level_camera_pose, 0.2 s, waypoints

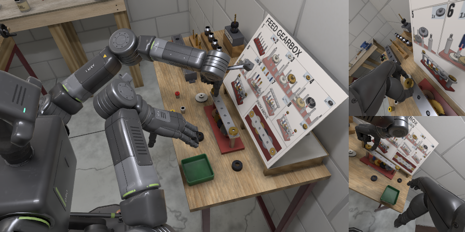R -64 571 423, 0 100 0, 99 0 14, 96, tips 15 -12 123, 21 106 124, 4 106 125, -13 107 122, -28 104 102. L 85 669 715, 0 100 0, 1 0 -100, 17, tips 15 -26 124, 15 -70 126, 6 -45 62, -10 -42 56, -22 -41 51. Base. Camera 782, -8 74 66, 99 10 0
R484643356500600500599500514096t500500500i500500500m500500500r500500500l500500500 L521667429500600500501500400017t500500500i500500500m500500500r500500500l500500500 B500500500

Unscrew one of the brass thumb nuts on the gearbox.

L521667429499600500472499404021t500504500i500498499r500500499
